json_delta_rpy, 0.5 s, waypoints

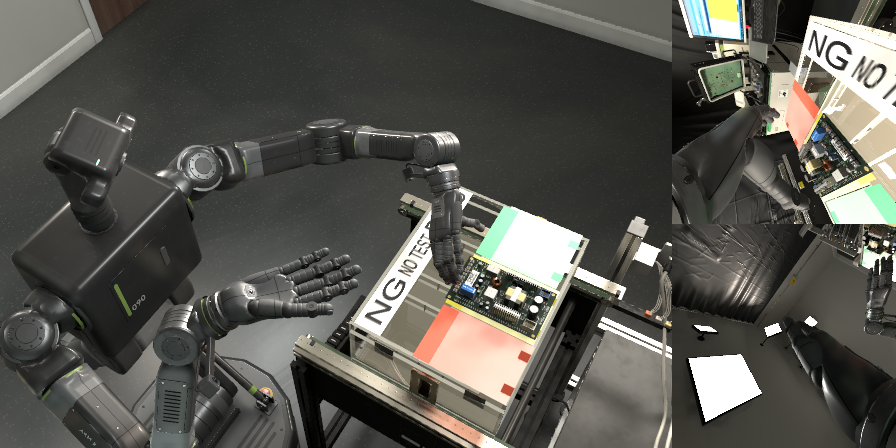R 450 5 1459, 31 34 89, 60 66 -46, 29, tips 55 104 74, 27 143 97, 5 153 102, -18 145 97, -40 123 85. L 558 399 1078, 71 4 -70, -1 100 6, 96, tips 15 24 116, 21 -118 117, 4 -118 118, -12 -119 115, -27 -113 96. Camera 803 -393 2221, -36 50 -79, 85 53 -4

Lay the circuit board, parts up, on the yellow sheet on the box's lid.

{"right": {"position": {"x": 0.4, "y": -0.2, "z": -0.7}, "rotation": {"roll": 0.0, "pitch": 0.1, "yaw": 0.0}, "grip": 0.30, "thumb": {"thumb_x": -0.4, "thumb_y": -0.4, "thumb_z": 0.0}, "index": {"index_x": 0.0, "index_y": -0.6, "index_z": -0.4}, "middle": {"middle_x": 0.2, "middle_y": 0.2, "middle_z": 0.3}, "ring": {"ring_x": 0.0, "ring_y": -0.1, "ring_z": 0.2}, "little": {"little_x": 0.1, "little_y": -0.2, "little_z": -0.6}}, "left": {"position": {"x": -26.8, "y": -6.9, "z": 11.5}, "rotation": {"roll": -0.2, "pitch": 0.2, "yaw": -0.2}, "thumb": {"thumb_x": -0.4, "thumb_y": 0.9, "thumb_z": -0.1}, "index": {"index_x": 0.1, "index_y": 0.5, "index_z": -0.3}, "middle": {"middle_x": 0.2, "middle_y": -0.1, "middle_z": 0.6}, "ring": {"ring_x": 0.1, "ring_y": 0.8, "ring_z": 0.0}, "little": {"little_x": -0.5, "little_y": -2.7, "little_z": -2.7}}}
